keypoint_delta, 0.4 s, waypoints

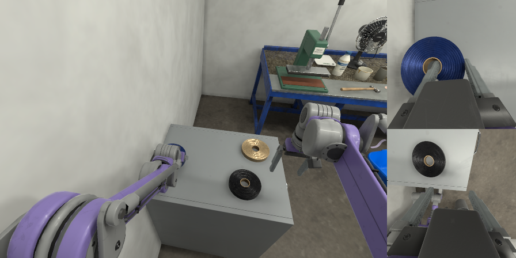R 318 554 360, 0 100 0, 98 0 -18, 80. L -64 700 528, 11 81 58, 98 0 -18, 55. Camera 774, 0 70 71, 100 0 0

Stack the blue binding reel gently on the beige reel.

R501500500 L622486527525500468558499503
